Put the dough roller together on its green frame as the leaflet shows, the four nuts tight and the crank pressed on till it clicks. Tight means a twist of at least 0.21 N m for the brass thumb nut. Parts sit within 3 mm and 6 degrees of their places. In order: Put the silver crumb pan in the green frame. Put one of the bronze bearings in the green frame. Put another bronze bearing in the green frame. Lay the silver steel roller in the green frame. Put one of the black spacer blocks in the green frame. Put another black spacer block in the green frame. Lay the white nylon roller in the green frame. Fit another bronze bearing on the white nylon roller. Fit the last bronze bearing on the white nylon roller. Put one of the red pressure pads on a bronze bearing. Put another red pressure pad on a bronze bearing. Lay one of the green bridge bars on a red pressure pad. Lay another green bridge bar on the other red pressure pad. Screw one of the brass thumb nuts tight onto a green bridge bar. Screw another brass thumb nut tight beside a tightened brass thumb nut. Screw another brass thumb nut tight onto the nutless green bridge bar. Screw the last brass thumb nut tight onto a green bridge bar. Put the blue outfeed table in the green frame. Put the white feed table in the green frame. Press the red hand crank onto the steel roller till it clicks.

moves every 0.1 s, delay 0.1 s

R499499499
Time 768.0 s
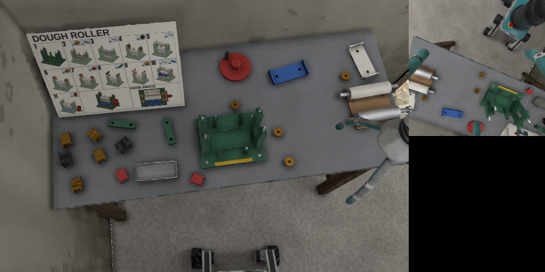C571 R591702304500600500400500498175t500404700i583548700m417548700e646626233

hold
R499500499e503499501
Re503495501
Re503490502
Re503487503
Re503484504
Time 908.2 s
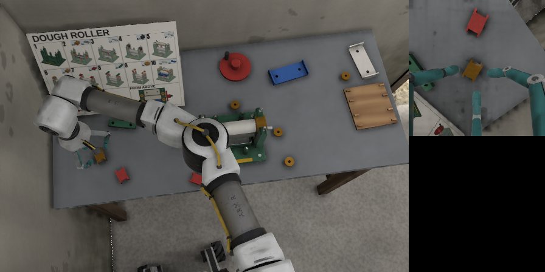C571 R416778330501600499410500457050t500459700i523513700m477513699e503698311

hold
R499508500
R499517500
R499524500
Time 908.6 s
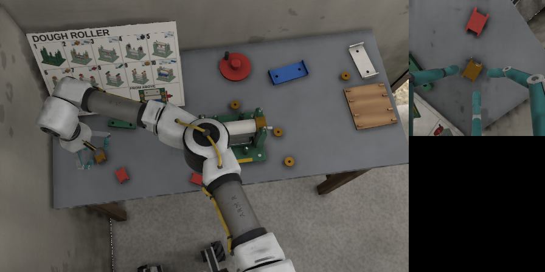C571 R416780331500600500410500457050t500459700i523513700m477513699e502699310

R500523499
R500519499
R500513499
hold
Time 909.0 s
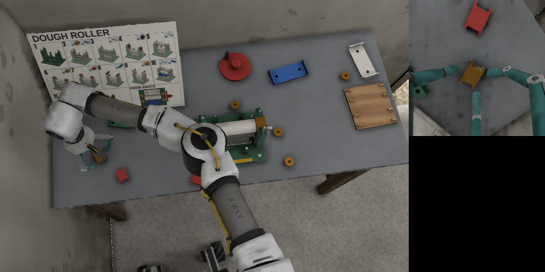C571 R416787331500600499410500457050t500459700i523513700m477513699e502703309

hold
R499500499
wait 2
R500499499
Rt500515500i494497500m506497500
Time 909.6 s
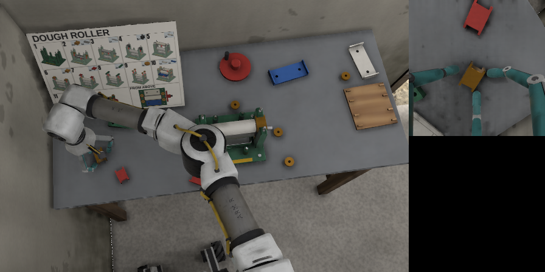C571 R416789331500600500410500457050t500459700i523513700m477513699e502703309

hold
Rt500515500
Rt500509499
Rt500514498i497498499m502497500
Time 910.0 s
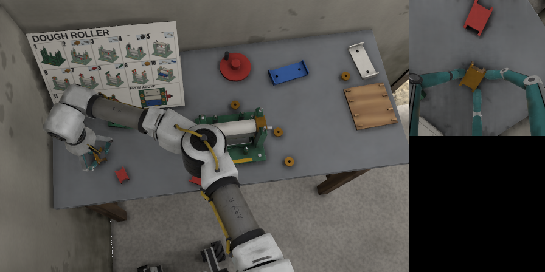C571 R416789331500600500410500457035t500472700i518512700m482512700e502703309

Rt500517497i496495499m503495500
Rt500519496i496493498m504493500
Rt500520494i496489497m505489498
Ri496485497m506486497
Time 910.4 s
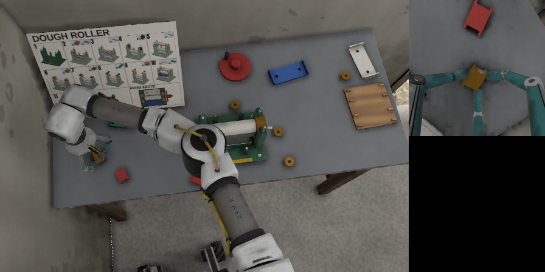C571 R416789331500600500410500457033t500477701i517514700m482514701e502703309

Ri496481496m507482495
hold
hold
hold
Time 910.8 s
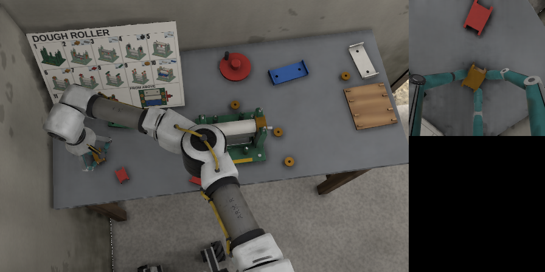C571 R416789331500600500410500457032t500475700i519511700m483512700e502703309

R503489499501499500500
R508478500501495500500
R522464502500484500500
R536455504500471500500
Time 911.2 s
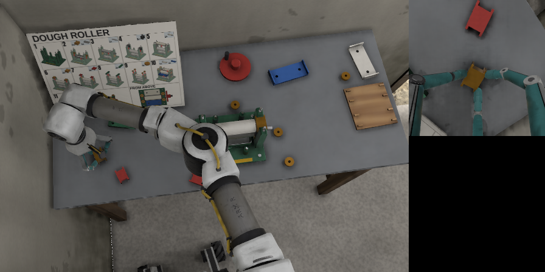C571 R417785331500600500411500454032t500475700i519511700m484512700e506701311

R551451507499457499500
R560452507499447499500
R563454507499440499500
R562456506500437499500
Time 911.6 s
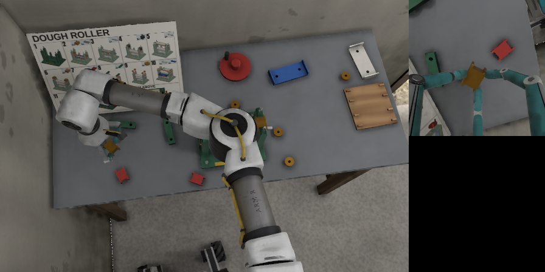C571 R435769334500600500445500416032t500475700i519511700m484512700e526692317

R560458505500435499500
R559458504500435498500
R559459505500435498500
R559460507499435498500
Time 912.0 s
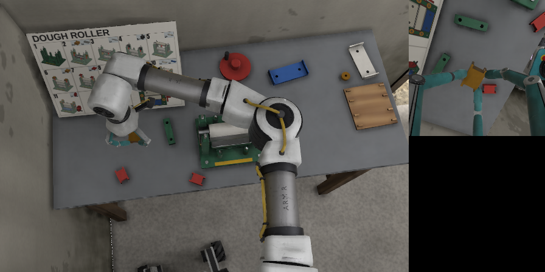C571 R456755336500600501518501402032t500475700i519511700m484512700e546684318

R561460508499435498500
R563460508499435498500
R565458509500436499500
R565460509500438499500
